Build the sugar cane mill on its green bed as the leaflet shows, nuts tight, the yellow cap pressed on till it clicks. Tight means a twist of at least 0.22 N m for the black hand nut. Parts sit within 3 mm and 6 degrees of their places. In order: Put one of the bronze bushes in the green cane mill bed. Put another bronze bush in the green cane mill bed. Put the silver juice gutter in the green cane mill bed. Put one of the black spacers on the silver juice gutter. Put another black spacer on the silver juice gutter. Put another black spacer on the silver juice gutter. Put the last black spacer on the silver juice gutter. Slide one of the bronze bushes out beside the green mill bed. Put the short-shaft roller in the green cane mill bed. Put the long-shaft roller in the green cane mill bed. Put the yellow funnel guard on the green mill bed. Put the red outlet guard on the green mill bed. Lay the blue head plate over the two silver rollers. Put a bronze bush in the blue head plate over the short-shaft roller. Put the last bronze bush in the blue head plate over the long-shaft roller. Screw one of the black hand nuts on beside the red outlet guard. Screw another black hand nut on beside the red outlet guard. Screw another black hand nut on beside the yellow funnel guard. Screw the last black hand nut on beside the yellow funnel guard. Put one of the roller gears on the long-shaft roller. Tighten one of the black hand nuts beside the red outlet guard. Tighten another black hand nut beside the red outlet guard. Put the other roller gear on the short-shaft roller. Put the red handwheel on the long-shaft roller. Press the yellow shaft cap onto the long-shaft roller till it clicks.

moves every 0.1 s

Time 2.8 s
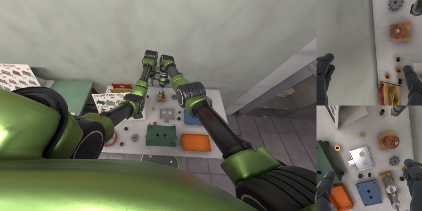C562 R512677378500600500525500597126t500425646i512574647m488574647e537598314 L494677415512588546478548415126t500575645i512426647m488426647e469630320 E515562

R501498496t500501500i500499500m500499500 L501499498t500499500i500501500m500501500
R508500502503503500500t500509500i500491500m500491500 L495497501502496499500t500491500i500509500m500509500
R517502509507509500500t500512500i500488500m500488500 L485496504506490497500t500488500i500512500m500512500
R533505517511516500500t500511500i500489500m500489500 L469494506509481495500t500489500i500511500m500511500
R548506522513522500500t500510499i500490499m500490499 L453493503510473493500t500489500i500511500m500511500
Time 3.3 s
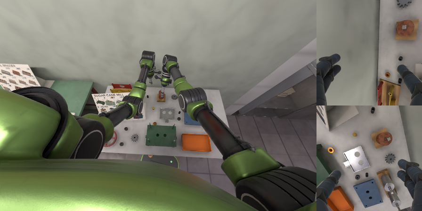C562 R517678382501600507536493593106t500437646i512561647m488561647e541604311 L488676416509584553490554416107t500563646i512438647m488438647e467632318 E515562

R560506520513526500500t500511500i500489500m500489500 L440492497509466492500t500489500i500511500m500511500
R568505515511527500500t500511500i500489500m500489500 L433492489508463491500t500489500i500511500m500511500
R572504506509527499500t500512500i500488500m500488500 L431493482506462491500t500489500i500511500m500511500
R573502500508526499500t500511500i500489500m500489500 L431493476504462490500t500489500i500511500m500511500
R574501493507526499500t500511500i500489500m500489500 L432493472503463490500t500489500i500511500m500511500
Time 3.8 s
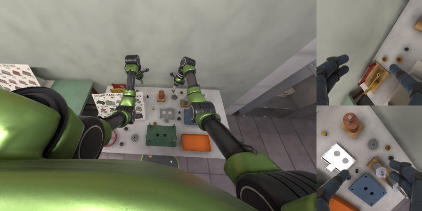C562 R545680388507598520567481572073t500454646i512544647m488544647e555620304 L460673412490579560538559429074t500546646i512455647m488455647e456641308 E515562

R573499488506526500500t500502500i500499500m500499500 L433493468502463490500t500489500i500511500m500511500
R572498483505526500500t500510499i500492499m500492499 L435494463502463490500t500495500i500504500m500504500
R571498479505526500500t500504500i500496500m500496500 L437494460501463489500t500483497i500513498m500513498
R570497474504526500500t500505500i500495500m500495500 L440495456500463489500t500494499i500504499m500504499
R568496470504526501500t500509499i500493500m500493500 L442495453500463488500t500483496i500514498m500514498
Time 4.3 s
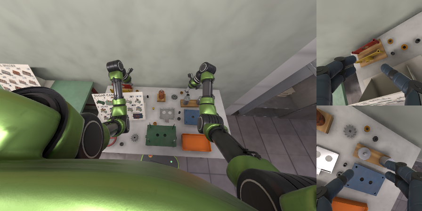C562 R571680382513596523586477545058t500462646i512538647m488538647e568632292 L436671398474581553574552457046t500531644i512467646m488467646e448647296 E515562

R566495466503525501500t500521495i500484497m500484497 L445495450499463488500t500506501i500497501m500497501
R564495463503525501500t500499500i500499500m500499500 L447495447499463487500
R561495459503525501500 L450495444498462487500i500493501m500493501
R559494456502526501500i500508501m500508501 L453496442498462486500
R557493453502526501500 L457496441497461485500
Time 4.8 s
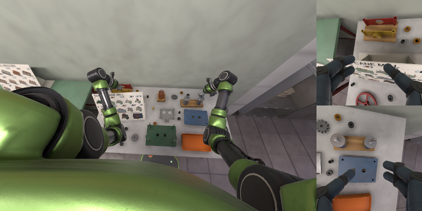C562 R599677366520596521597478507053t500464645i512535646m488535646e576641278 L413669375466588533594534506055t500536645i512465647m488465647e444651284 E515562

R554493450502526502500i500502500m500502500 L461496440497462485500t500501500
R552493447502526502500 L465496440497462484500
R549493445502526502500 L469496440496462483500
R546492443501526503500 L473496441496462482500
R543492441501526503500 L476496442496463482500
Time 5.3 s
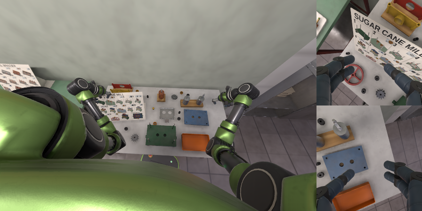C562 R618675347523596516595481475055t500463645i512536646m488536646e580647264 L401668353475596515586515550055t500537645i512464647m488464647e443654274 E515562

R540492438501527503500 L480497444496464482500
R537492436501527504500 L483497446496465482500
R534492434501528504500 L487497452496469483500
R531491434501528505500 L490497461496475486500
R528492432501529505500 L494498474496484490500
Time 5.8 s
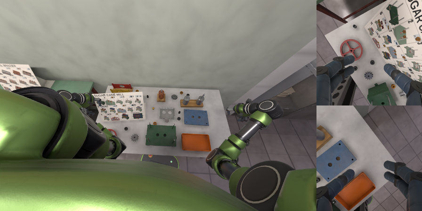C562 R635671319522597509577488437055t500463645i512536646m488536646e580651251 L394667331497600502554500584055t500537645i512464647m488464647e443655267 E515562

R526492431500530505500 L497499486
R522492430500530506500
R519492429501531507500
R516493428501532507500 L500500499500500500500
R513493427502533508500
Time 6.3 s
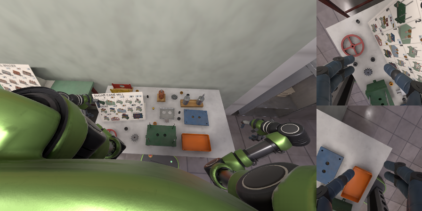C562 R643668291514599502544496410055t500463645i512536646m488536646e576653240 L394667329500600500550500587055t500537645i512464647m488464647e443655267 E515562

R510494427501533509500
R507495427501533510500
R504497435500529510500
R502498447500523508500
R500498465500515506500
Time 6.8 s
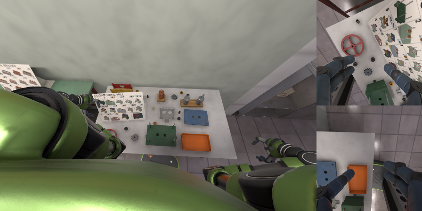C562 R645667265502600501505501400055t500463645i512536646m488536646e572655234 L394667329500600500550500587055t500537645i512464647m488464647e443655267 E515562

R500499481
R500499492499504502500
hold
hold
hold
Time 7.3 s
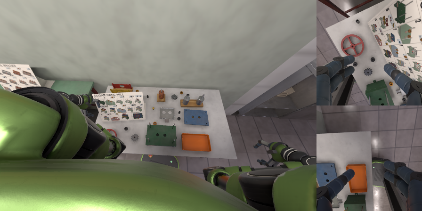C562 R645667262500600500500500400055t500463645i512536646m488536646e572655233 L394667329500600500550500587055t500537645i512464647m488464647e443655267 E515562

hold
hold
L499499498
R500500498 L499499497
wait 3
R499499499
E490499
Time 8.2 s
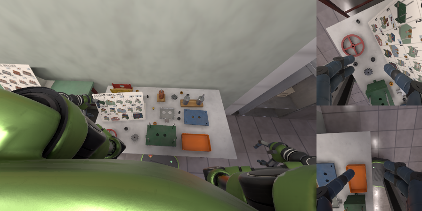C562 R646667262500600500500500400055t500463645i512536646m488536646e572655233 L394667329500600500550500587055t500537645i512464647m488464647e443655267 E515562

E469496
E446493
E438492
E452494
hold
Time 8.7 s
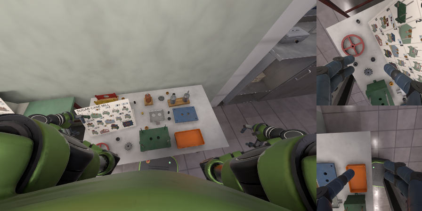C561 R637667289500600500520500402055t500463645i512536646m488536646e571655246 L377667305500600500532500595055t500537645i512464647m488464647e438655254 E504560

hold
hold
hold
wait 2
R510500506503500496500t500502500i500498500m500498500 L509506508500504500500
R518500512506500491500t500504500i500497500m500497500 L519513519500509500500t500496500i500503500m500503500
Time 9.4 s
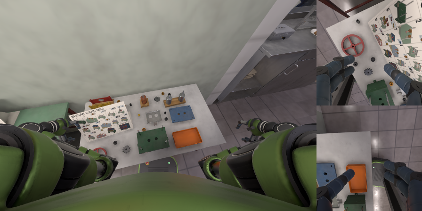C560 R634667298500600500526500403055t500463645i512536646m488536646e570655251 L373668297500600500526500596055t500537645i512464647m488464647e437655250 E500560

R515500510510500486500t500502500i500498500m500498500 L531522531500515500500t500499500i500501500m500501500
R505500502512500483500t500505500i500496500m500496500 L540527539500519500500t500495499i500504499m500504499
R491499492511500485500t500499500i500501500m500501500 L546531541501521500500t500501500i500501500m500501500
R483499486508500489500t500499500i500501500m500501500 L550532540501522500500t500501500
R484499487 L553533537501522500500
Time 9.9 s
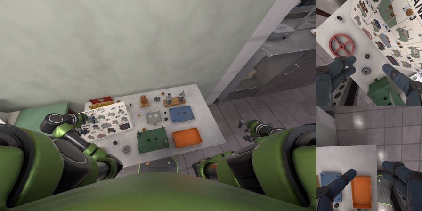C560 R635667299519597514527508404050t500466645i512533646m488533646e560656246 L388678312500600499549501587051t500535645i512467646m488467646e443656248 E500560

L556533534501523499500i500499500m500499500
L558533531501523499500
L560533528501523499500
R500500499 L561533524501523500500
L562533520501523500500
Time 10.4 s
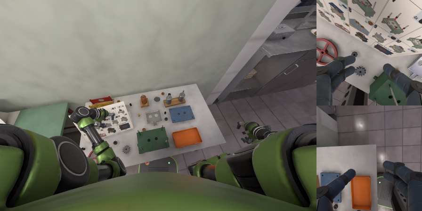C560 R633667297521597515527509404051t500465645i512534646m488534646e556656244 L412692325500600500574501567052t500535645i512466646m488466646e448656245 E500560

L563533516501523499500
L564533512501523499500
L565533509501523499500
L566533505500523499500
L566533501500523499500
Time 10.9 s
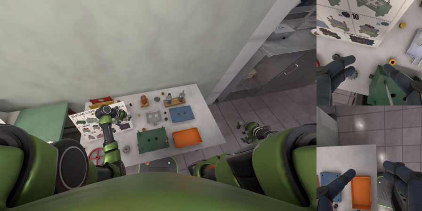C560 R633667297521597515527509404051t500465645i512534646m488534646e556656244 L438705330499600500592501540053t500535645i512466646m488466646e449656242 E500560

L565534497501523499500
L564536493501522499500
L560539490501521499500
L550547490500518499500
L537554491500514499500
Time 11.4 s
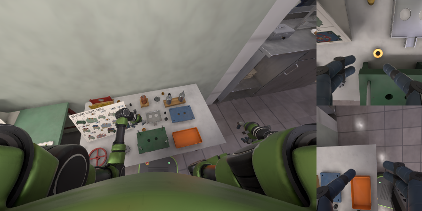C560 R633667297521597515527509404051t500465645i512534646m488534646e555656244 L462721329499600500599501510053t500535645i512466646m488466646e448656241 E500560

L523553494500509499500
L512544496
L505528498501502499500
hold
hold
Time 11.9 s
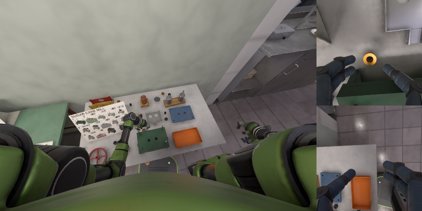C560 R633667297521597515527509404051t500465645i512534646m488534646e555656244 L469737327499600500600501502053t500535645i512466646m488466646e448656244 E500560

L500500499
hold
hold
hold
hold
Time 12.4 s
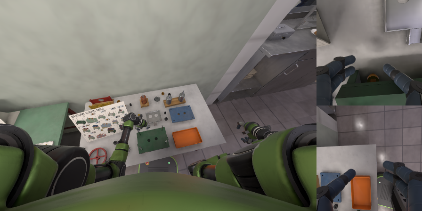C560 R633667297521597515527509404051t500465645i512534646m488534646e555656244 L469737327500600500600500502053t500535645i512466646m488466646e448656244 E500560

L499499500
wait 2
L500491499
L500481499
L500470499
L500464499
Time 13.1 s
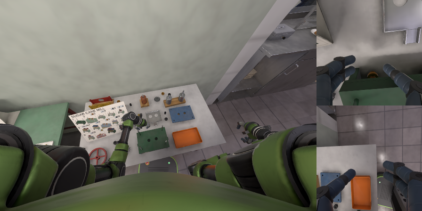C560 R633667297521597515527509404051t500465645i512534646m488534646e555656244 L469734327500600500600500502053t500535645i512466646m488466646e448656243 E500560

L499466499
L499472499
L499483499
L500491499
hold
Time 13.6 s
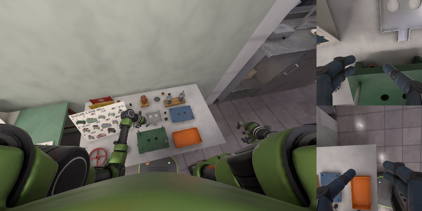C560 R633667297521597515527509404051t500465645i512534646m488534646e555656244 L469722328500600500600500502053t500535645i512466646m488466646e448656241 E500560

hold
hold
B500501499
B500506490
B501517474
B502529456
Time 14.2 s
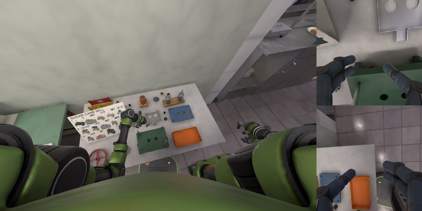C560 R632668297520597515527509404051t500465645i512534646m488534646e554656244 L468722327499600500600501502053t500535645i512466646m488466646e446656241 E500560

B503537443
B504542436
B504543435
B503539440
B503531451
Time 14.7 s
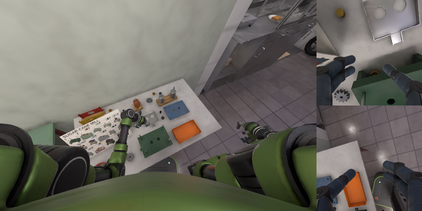C560 R634667297521597515527509404051t500465645i512534646m488534646e557656245 L470722328500600500600500502053t500535645i512466646m488466646e449656242 E500560

B502520468
B501508486
hold
hold
hold
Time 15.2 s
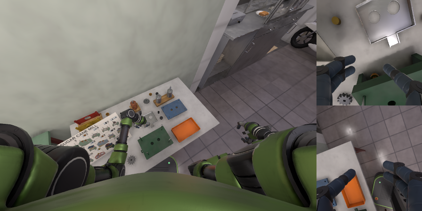C560 R633667297521597515527509404051t500465645i512534646m488534646e555656244 L469722327500600500600500502053t500535645i512466646m488466646e447656241 E500560

hold
hold
hold
hold
hold
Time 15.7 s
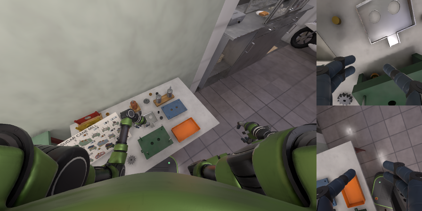C560 R633667297521597515527509404051t500465645i512534646m488534646e556656244 L469722327500600500600500502053t500535645i512466646m488466646e448656241 E500560

hold
R500502499 L500502499
R499508499e500509500 L499509499e500509500
R499517499e500518500 L499518499e500518500
R499527499e499526500 L499527499e500526500
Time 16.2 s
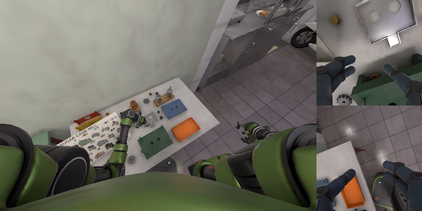C560 R633668297521597515527509404051t500465645i512534646m488534646e555657244 L469723328500600500600500502053t500535645i512466646m488466646e448657242 E500560

R500532499e498528499 L500532499e500528500
R500532499e498528499 L500532499e500528500
R500530498e498528499 L500530499e500528500
R499527498e500528500 L500527499e500528500
R499525499e501528500 L499525499e500528500
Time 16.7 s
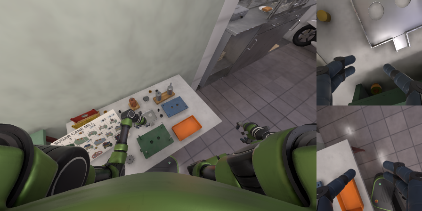C560 R633669297521597515527509404051t500465645i512534646m488534646e555657244 L469724327500600500600500502053t500535645i512466646m488466646e448657242 E500560

R499519499e504527501 L499519499e500527499
L499511499
R500504499
L500501499
hold
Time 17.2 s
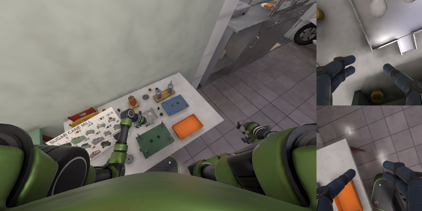C560 R633667297521597515527509404051t500465645i512534646m488534646e555656244 L469722327500600500600500502053t500535645i512466646m488466646e448656241 E500560

hold
L499499501
L496495510500501500500
L491490522
L483486537500502500500
L476484547500503500500
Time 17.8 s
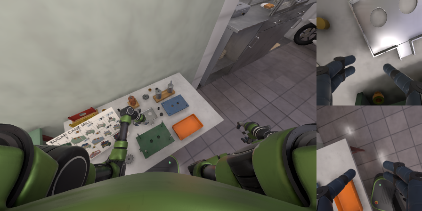C560 R633667297521597515527509404051t500465645i512534646m488534646e555656245 L466720333500600500600500501053t500535645i512466646m488466646e448656247 E500560

L469483552500504500500
L464483553500504500500
L459484550500504500500
L456484547500504500500
L452485542500505500500
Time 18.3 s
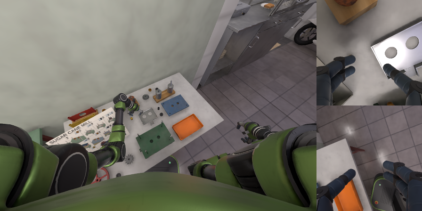C560 R633667297521597515527509404051t500465645i512534646m488534646e555656244 L452714354500600500600500496053t500535645i512466646m488466646e445653269 E500560

L447487538500505500500
L442492530500505501500
L438498523500504501500
L436504515501505501500
L435507509501505500500
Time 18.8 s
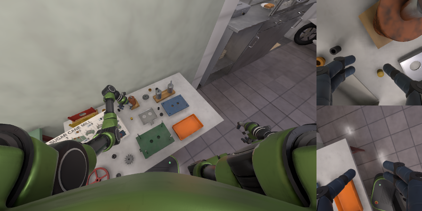C560 R633667297521597515527509404051t500465645i512534646m488534646e556656244 L429711366500600500599500489053t500535645i512466646m488466646e436646286 E500560

L435509502501505500500
L434510494500505500500
L436510486500505501500
L440510481500505501500
L451508480
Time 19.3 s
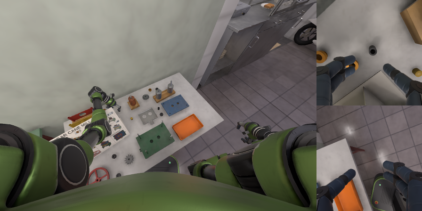C560 R633667297521597515527509404051t500465645i512534646m488534646e556656244 L406715365501600500598499482053t500535645i512466646m488466646e424639292 E500560

L463506482500503500500
L478503487
hold
hold
hold
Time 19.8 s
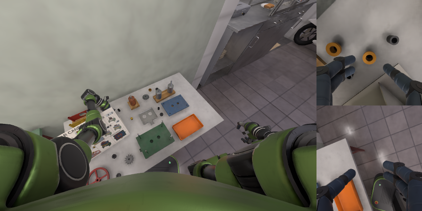C560 R633667297521597515527509404051t500465645i512534646m488534646e556656244 L393717359501600500598499479053t500535645i512466646m488466646e419638292 E500560

hold
hold
hold
L501499499
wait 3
L501509499500500501500
L501518499
L502524499
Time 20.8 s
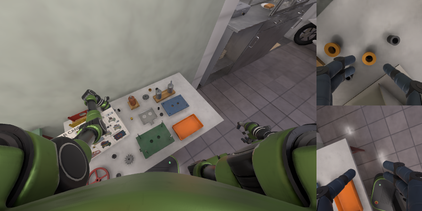C560 R633667297521597515527509404051t500465645i512534646m488534646e556656244 L394720359500600500598500479053t500535645i512466646m488466646e419637292 E500560

L501523499
L501518499500500500500
L500513499
hold
L500503499
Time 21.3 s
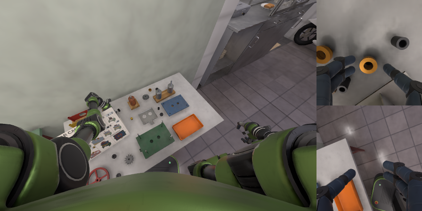C560 R633667297521597515527509404051t500465645i512534646m488534646e556656244 L394727359500600500598500479053t500535645i512466646m488466646e417634296 E500560

hold
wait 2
Lt500496500i500504500m500504500
Lt500495500i500505500m500505500
hold
Lt500495500i500505500m500505500
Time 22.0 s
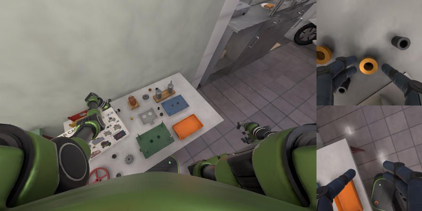C560 R633667297521597515527509404051t500465645i512534646m488534646e556656244 L394728359500600500598500479046t500532645i512469647m488469647e417634296 E500560

Lt500495500i500505500m500505500
Li500505500m500505500
Lt500495500i500505500m500505500
Lt500496500i500505500m500505500
Lt500496500i500505500m500505500
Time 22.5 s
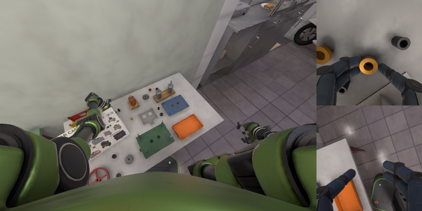C560 R633667297521597515527509404051t500465645i512534646m488534646e556656244 L394728359500600500598500479033t500525645i512476646m488476646e417634296 E500560

Lt500496500i500505500m500505500
Lt500501500i500499500m500505500
Lt500499500i500501500m500501500
Lt500494499i500505499m500503499
Lt500489497i500508498m500505498
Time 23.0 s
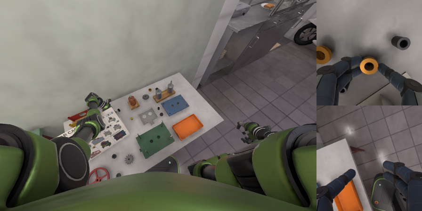C560 R633667297521597515527509404051t500465645i512534646m488534646e556656244 L394728359500600500598500479028t500524646i512478647m488480647e417634296 E500560

Lt500494498i500505499m500503499
Lt500493497i500505498m500505498
Lt500493498i500507498m500506498
Lt500492498m500507498
hold
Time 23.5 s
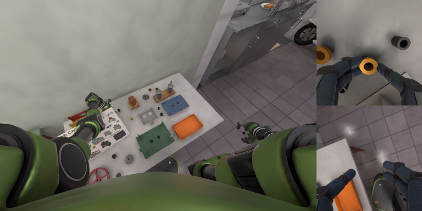C560 R633667297521597515527509404051t500465645i512534646m488534646e556656244 L394728359500600500598500479026t500522645i512479647m488480646e417634296 E500560

hold
hold
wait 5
L501497499
L501488500
L501477500
